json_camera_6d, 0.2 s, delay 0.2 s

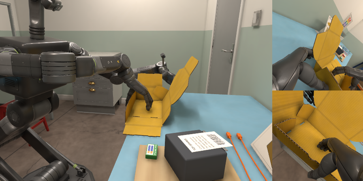R 7 71 913, -14 93 34, 99 12 8, 84, tips 15 -3 124, 21 96 125, 4 96 125, -12 97 122, -28 98 106. L 155 -40 1048, -52 49 -70, -85 -23 47, 96, tips 15 11 123, 21 -106 124, 4 -106 125, -13 -107 122, -28 -101 104. Base. Camera 356, 0 -96 -29
{"right": {"position": [0.007, 0.071, 0.913], "rotation": [-0.033, -0.345, 0.938, 0.990, 0.118, 0.079], "gripper": 0.084, "thumb": [0.015, -0.003, 0.124], "index": [0.021, 0.096, 0.125], "middle": [0.004, 0.096, 0.125], "ring": [-0.012, 0.097, 0.122], "little": [-0.028, 0.098, 0.106]}, "left": {"position": [0.155, -0.040, 1.048], "rotation": [-0.069, -0.841, -0.537, -0.851, -0.232, 0.472], "gripper": 0.096, "thumb": [0.015, 0.011, 0.123], "index": [0.021, -0.106, 0.124], "middle": [0.004, -0.106, 0.125], "ring": [-0.013, -0.107, 0.122], "little": [-0.028, -0.101, 0.104]}, "base": [0.000, 0.000, 0.000]}

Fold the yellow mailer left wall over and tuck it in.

{"right": {"position": [0.003, 0.082, 0.916], "rotation": [-0.029, -0.350, 0.936, 0.984, 0.157, 0.089], "gripper": 0.082, "thumb": [0.014, -0.001, 0.124], "index": [0.021, 0.096, 0.125], "middle": [0.005, 0.094, 0.126], "ring": [-0.012, 0.097, 0.122], "little": [-0.028, 0.098, 0.106]}, "left": {"position": [0.118, -0.052, 1.036], "rotation": [-0.127, -0.842, -0.524, -0.869, -0.160, 0.468], "gripper": 0.096, "thumb": [0.016, 0.012, 0.122], "index": [0.021, -0.107, 0.124], "middle": [0.004, -0.105, 0.125], "ring": [-0.013, -0.107, 0.122], "little": [-0.028, -0.104, 0.102]}, "base": [0.000, 0.000, 0.000]}
